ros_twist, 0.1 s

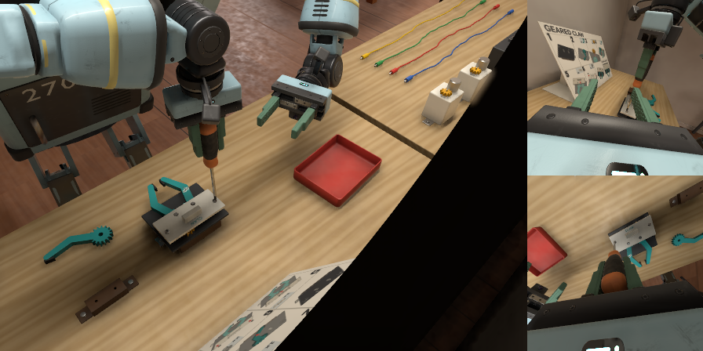R 376 122 207, 0 0 -100, -15 -99 0, 29. L 396 261 197, 42 -91 0, -91 -42 -1, 60. Base. Camera 838 -115 688, -53 42 -74, 60 80 2

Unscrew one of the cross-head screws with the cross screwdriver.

right_twist: {linear: {x: 0.000, y: -0.003, z: 0.001}, angular: {x: 0.00, y: 0.00, z: -0.03}}
right_gripper: {position: 0.000}
left_twist: {linear: {x: 0.000, y: 0.000, z: 0.000}, angular: {x: 0.00, y: 0.00, z: 0.00}}
left_gripper: {position: 0.060}
cmd_vel: {linear: {x: 0.000, y: 0.000}, angular: {z: 0.00}}
